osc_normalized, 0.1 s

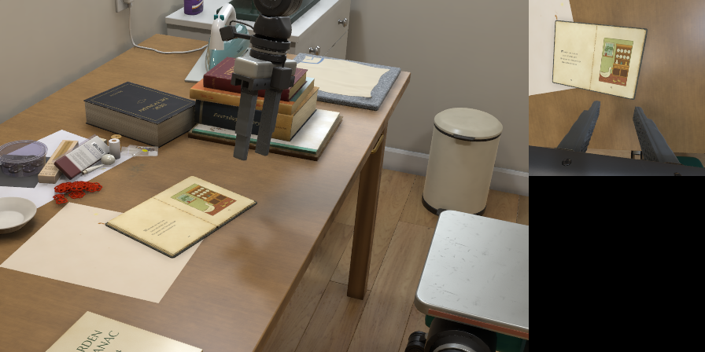R 598 160 867, 6 23 -97, -26 -93 -24, 56. Camera 192 1246 1445, 29 -83 -48, -94 -35 3

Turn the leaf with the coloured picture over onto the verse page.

[0.000, 0.000, 0.000, 0.000, 0.000, 0.000, 0.13]
